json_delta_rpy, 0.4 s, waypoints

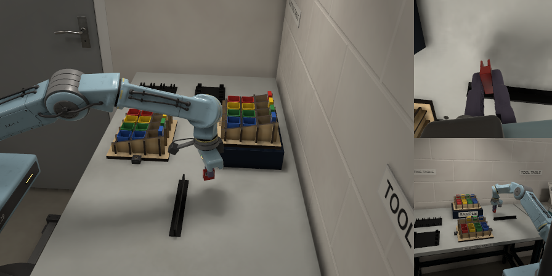R 764 59 66, 8 2 -100, 33 -94 0, 11. Base. Camera 782 -785 731, -2 83 -55, 100 4 2

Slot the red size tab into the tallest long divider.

{"arm": {"position": {"x": -66.3, "y": 126.7, "z": 33.8}, "rotation": {"roll": -0.1, "pitch": 0.4, "yaw": 28.2}, "grip": 0.00}, "base": {"forward": 0.0, "left": 0.1, "turn_left": 0.0}}
